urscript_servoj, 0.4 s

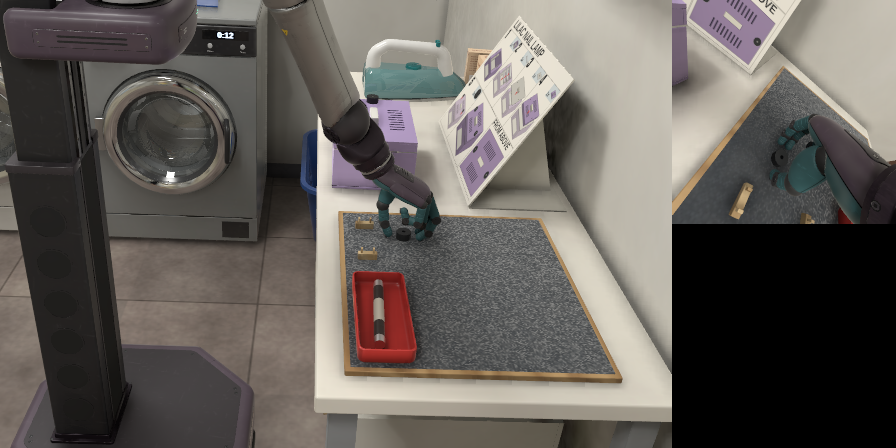R joints 47 79 28 98 1 -22 -49, 536 -139 24, 0 0 -100, 100 0 0, 39, tips 15 20 124, 24 74 125, 6 74 125, -10 40 66, -21 39 60. Torso joints 877. Base. Camera 369 -1260 685, 4 86 -50, 100 -1 5
servoj([0.8285, 1.3719, 0.4861, 1.7063, 0.0225, -0.3812, -0.8608])
rq_move(151)
set_thumb([0.015, 0.020, 0.124])
set_index([0.024, 0.074, 0.125])
set_middle([0.006, 0.074, 0.125])
set_ring([-0.010, 0.040, 0.066])
set_little([-0.021, 0.039, 0.060])
set_torso([0.877])
set_base([0.000, 0.000, 0.0000])

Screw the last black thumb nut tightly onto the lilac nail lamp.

servoj([0.8276, 1.3586, 0.4856, 1.7147, 0.0280, -0.3760, -0.8587])
rq_move(239)
set_thumb([0.016, 0.034, 0.123])
set_index([0.024, 0.063, 0.125])
set_middle([0.006, 0.063, 0.124])
set_ring([-0.010, 0.040, 0.065])
set_little([-0.021, 0.039, 0.059])
set_base([0.000, 0.000, 0.0004])
